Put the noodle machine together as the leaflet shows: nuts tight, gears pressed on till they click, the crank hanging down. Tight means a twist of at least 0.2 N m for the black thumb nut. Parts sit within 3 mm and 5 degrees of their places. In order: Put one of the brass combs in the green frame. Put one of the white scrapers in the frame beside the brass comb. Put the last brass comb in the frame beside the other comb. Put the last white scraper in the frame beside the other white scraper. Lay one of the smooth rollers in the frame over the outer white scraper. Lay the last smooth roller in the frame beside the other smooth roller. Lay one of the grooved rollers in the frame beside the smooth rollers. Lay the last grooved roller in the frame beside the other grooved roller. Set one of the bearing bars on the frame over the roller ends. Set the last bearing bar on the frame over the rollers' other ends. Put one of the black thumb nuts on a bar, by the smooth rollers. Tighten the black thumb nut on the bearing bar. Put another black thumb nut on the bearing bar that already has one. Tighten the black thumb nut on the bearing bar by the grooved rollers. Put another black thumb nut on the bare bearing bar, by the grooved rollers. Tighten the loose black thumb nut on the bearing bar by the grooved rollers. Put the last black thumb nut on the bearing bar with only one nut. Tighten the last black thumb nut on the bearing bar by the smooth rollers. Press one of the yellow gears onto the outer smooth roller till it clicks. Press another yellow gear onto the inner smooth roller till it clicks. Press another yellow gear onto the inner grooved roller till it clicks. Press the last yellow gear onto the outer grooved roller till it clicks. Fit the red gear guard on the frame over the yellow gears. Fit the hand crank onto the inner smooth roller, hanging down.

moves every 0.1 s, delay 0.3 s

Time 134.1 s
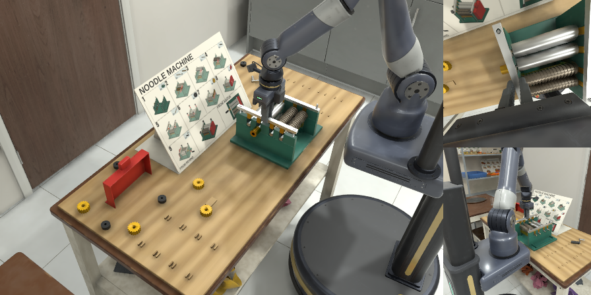C543 R542724517500600500558500582014e599602516

R501505500
R501504500
R500505500
R500505500500500499500
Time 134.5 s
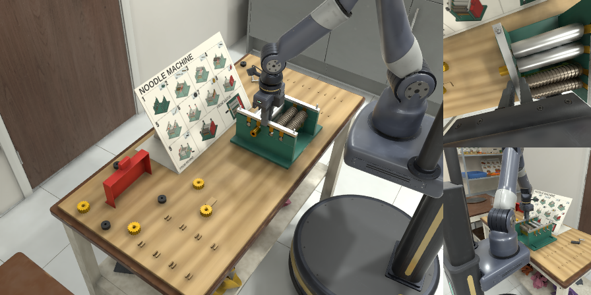C543 R542727517500600500558500582014e597603516

hold
hold
R501503501
R501501502
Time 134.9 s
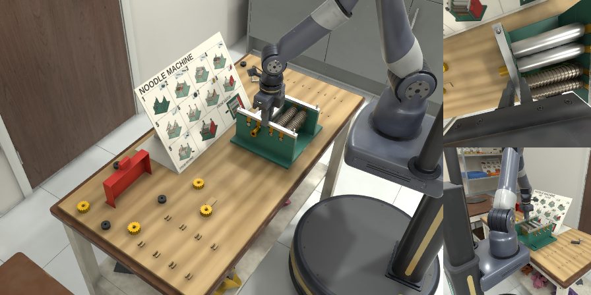C543 R542727517500600501558500582014e597603516

hold
hold
hold
R501503501
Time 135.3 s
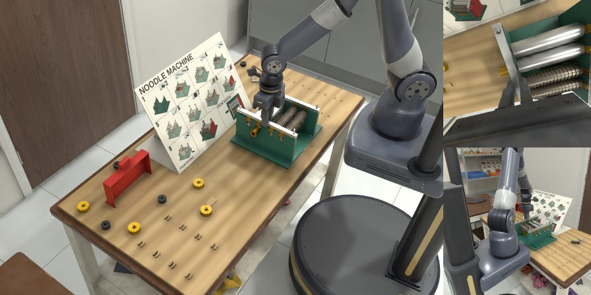C543 R542727517500600500558500582014e597603516

hold
R501504501
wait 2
R501502501
R501500501
R502498502501500498500
R502497502502500498500
R501498501503500498500
R501500502
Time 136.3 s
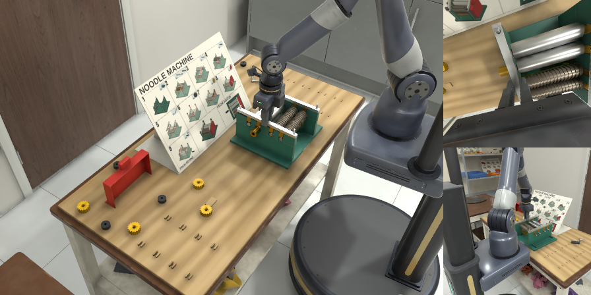C543 R542727517500600500558500582014e597603516

R501501502
R501501502
R501502502
R501502501500500501500
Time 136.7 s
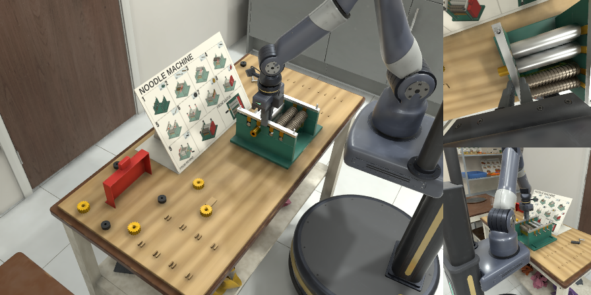C543 R542727517503600503558496582014e596604516

R501502501499500502500
R501501501499500502500
R501501501499500502500
hold
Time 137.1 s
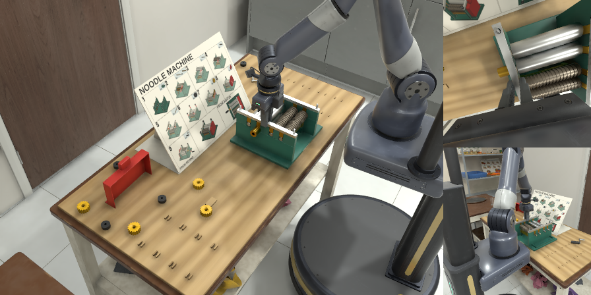C543 R542727517502600502558497582014e595604516

hold
R501502501501500501514
R501502501501500501510
hold
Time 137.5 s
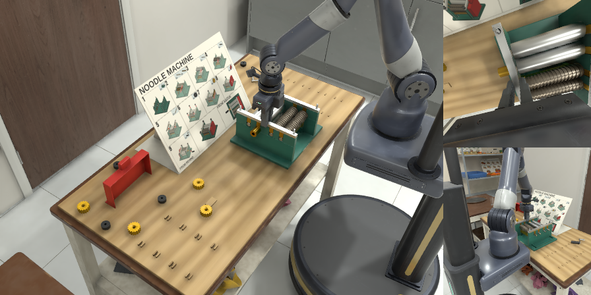C543 R542727517501600500558499582014e596604516

hold
R501497500
R501489500
R501480500
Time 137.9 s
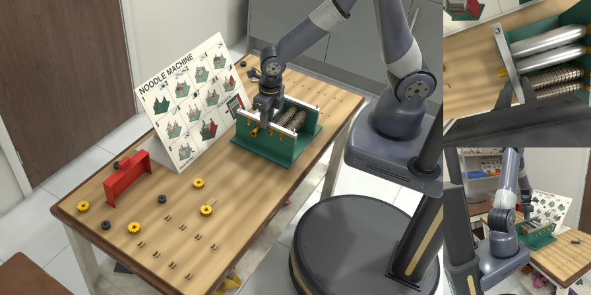C543 R542728518500600501558499582024e596604516

R501471500500501500500
R500467502
R500470509500501500500
R498477519500502500520
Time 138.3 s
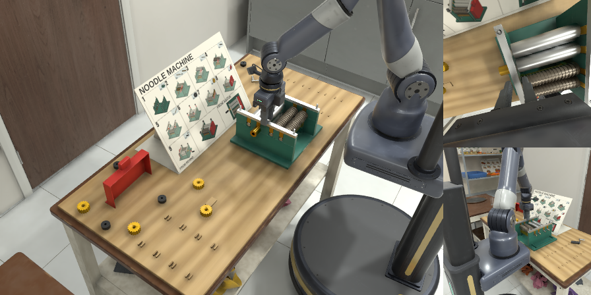C543 R543722517500600501558499582024e601601516

R497488534499503500500
R496498546499503500500
R494506555500503500500
R492509558501503500500
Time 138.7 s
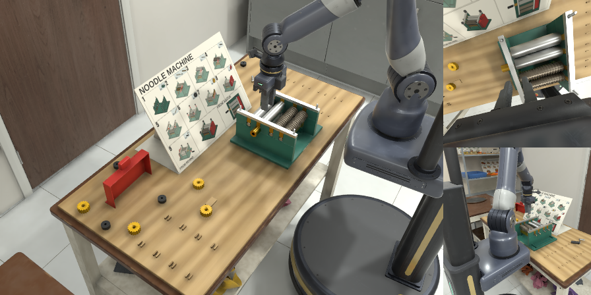C543 R542711523500600501560499580029e607598519

R493511560501503500500
R495512561500503500500
R495512559500503500500
R495511559501503500500
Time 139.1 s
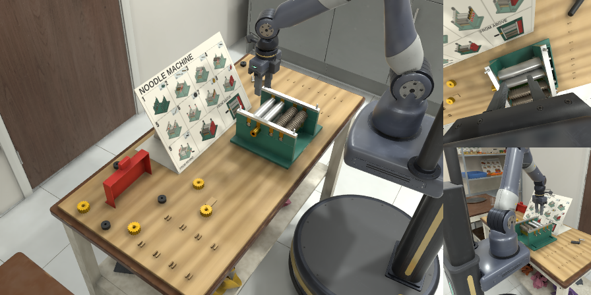C543 R539714550500600500564500577044e601602529

R494510559501503500500
R494510559501504501500
R493510559501504501500
R493510560500503500500
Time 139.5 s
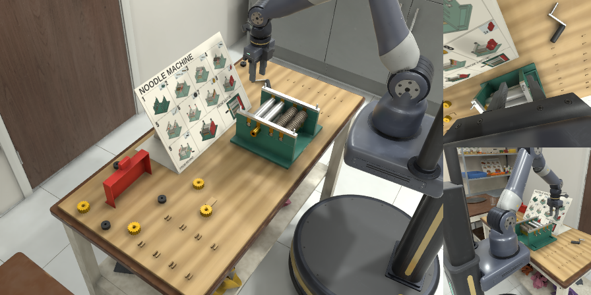C543 R537718573501600500567500574044e595609543

R493511560500503500500
R494511561501503500500
R494511560501503501500
R495511558501503501500
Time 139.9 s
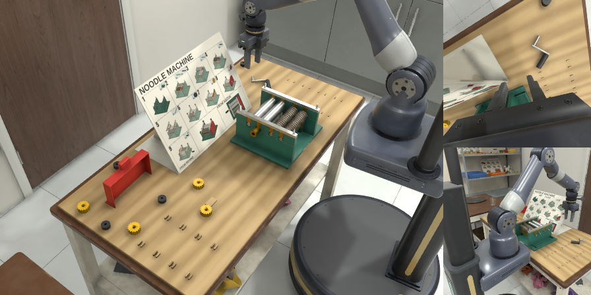C543 R534723599500600499571500571044e590621558

R495512556501503500500
R494514552500503500500
R495519543500503501500
R496522533501503501500
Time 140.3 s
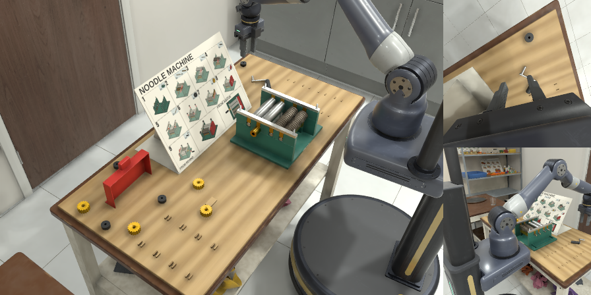C543 R532728625500600500574500568044e586638572

R498523521
R499524511501501500500
R500519504
R500513501
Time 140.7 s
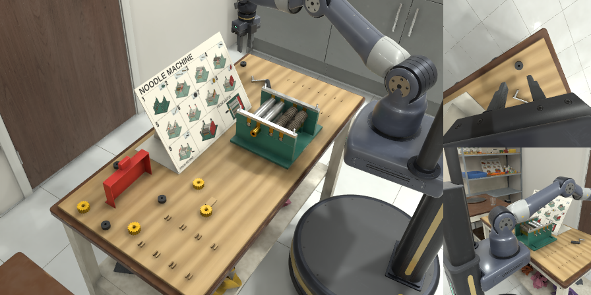C543 R530737642500600500577500564044e584659582

R500505500
hold
hold
hold
